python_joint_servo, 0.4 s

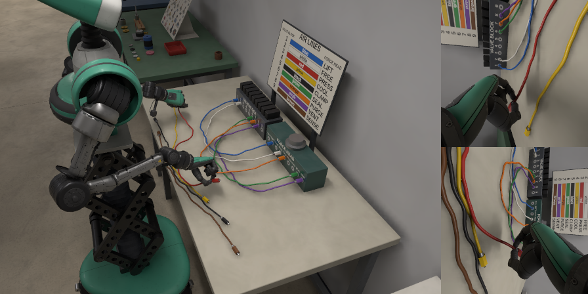R joints -41 21 -5 136 -8 -42 -31, 319 -242 64, 43 -49 -76, 73 68 -4, 0, tips 17 36 106, 19 55 108, 6 45 63, -10 41 57, -22 41 51. L joints -35 43 -5 127 -20 -49 13, 348 348 53, 27 60 -75, -92 39 -2, 0, tips 17 -36 107, 19 -56 109, 7 -44 64, -10 -41 57, -22 -41 51. Torso joints 351. Base. Camera 6 -1169 982, 27 74 -61, 94 -35 0
right.servo_j([-0.709, 0.361, -0.089, 2.367, -0.138, -0.736, -0.545])
right.gripper.move(0.000)
right.move_thumb(0.017, 0.036, 0.106)
right.move_index(0.019, 0.055, 0.108)
right.move_middle(0.006, 0.045, 0.063)
right.move_ring(-0.010, 0.041, 0.057)
right.move_little(-0.022, 0.041, 0.051)
left.servo_j([-0.610, 0.746, -0.084, 2.219, -0.344, -0.857, 0.233])
left.gripper.move(0.000)
left.move_thumb(0.017, -0.036, 0.107)
left.move_index(0.019, -0.056, 0.109)
left.move_middle(0.007, -0.044, 0.064)
left.move_ring(-0.010, -0.041, 0.057)
left.move_little(-0.022, -0.041, 0.051)
torso.move(0.351)
base.move(0.000, 0.000, 0.000)

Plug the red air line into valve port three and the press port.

right.servo_j([-0.427, 0.424, -0.298, 2.301, 0.008, -0.908, -0.686])
right.move_thumb(0.018, 0.043, 0.103)
right.move_index(0.020, 0.048, 0.104)
right.move_ring(-0.011, 0.042, 0.056)
right.move_little(-0.021, 0.041, 0.052)
left.servo_j([-0.760, 0.949, -0.026, 2.320, -0.226, -0.732, 0.195])
left.gripper.move(0.001)
left.move_thumb(0.018, -0.045, 0.102)
left.move_index(0.021, -0.047, 0.103)
left.move_middle(0.007, -0.045, 0.063)
left.move_ring(-0.011, -0.043, 0.056)
left.move_little(-0.021, -0.042, 0.051)
